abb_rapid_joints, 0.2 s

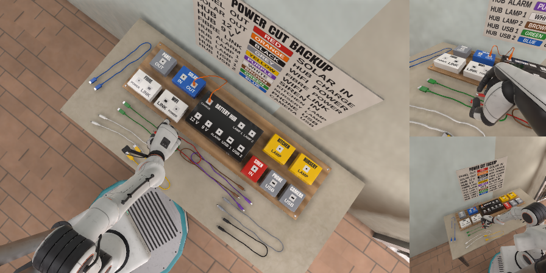R joints -27 16 138 -41 -26 72, 449 332 48, -16 40 -90, 93 37 0, 7, tips 25 46 155, 25 88 157, 9 62 105, -14 57 94, -30 55 85. Torso joints 487. Base. Camera 529 49 1277, 7 13 -99, 86 -51 0
MoveAbsJ [-27.3,16.5,137.7,-40.9,-26.0,72.3], vmax, fine, tool0;
g_MoveTo 7.4;
Set_thumb [24.7,46.0,155.0];
Set_index [25.2,87.5,156.8];
Set_middle [9.1,61.9,104.9];
Set_ring [-14.1,57.0,93.9];
Set_little [-30.2,55.4,84.6];
Set_torso [487.2];
Set_base [0.0,0.0,0.0];

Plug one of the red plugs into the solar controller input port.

MoveAbsJ [-27.0,17.9,137.5,-40.1,-27.2,71.1], vmax, fine, tool0;
g_MoveTo 7.0;
Set_thumb [24.7,46.4,155.0];
Set_index [25.3,87.3,157.0];
Set_middle [9.1,62.0,105.1];
Set_ring [-14.1,57.0,94.0];
Set_little [-29.9,55.7,84.6];
